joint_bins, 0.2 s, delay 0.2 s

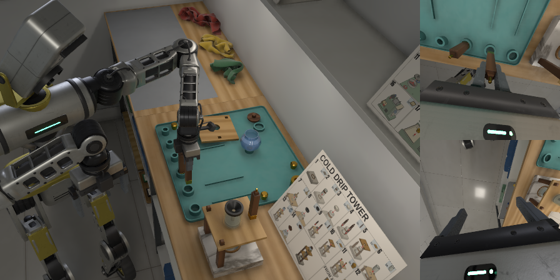R joints 105 11 -75 86 -76 109 -101, 403 4 361, 0 0 -100, 0 100 0, 110. L joints 68 95 -76 133 86 -83 -73, 282 358 152, 0 0 -100, 93 -37 0, 19. Torso joints 437. Base. Camera 1059 -234 1205, -54 48 -69, 63 77 4

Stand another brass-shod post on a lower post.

128 128 128 128 128 128 128 255 136 107 139 119 135 109 139 2 128 128 128 128
